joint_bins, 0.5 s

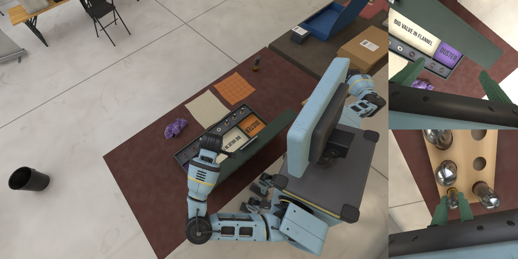R joints 125 130 -117 62 -97 74 -135, -52 -803 857, 0 0 -100, 94 -34 0, 20. L joints 109 37 -65 109 104 -115 76, 397 170 1201, 0 0 -100, 0 100 0, 110. Torso joints 493. Base. Camera 265 395 2036, 31 -34 -89, -84 -54 -9

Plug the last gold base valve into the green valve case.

94 133 175 161 134 157 136 35 128 128 128 128 128 128 128 255 128 128 128 128
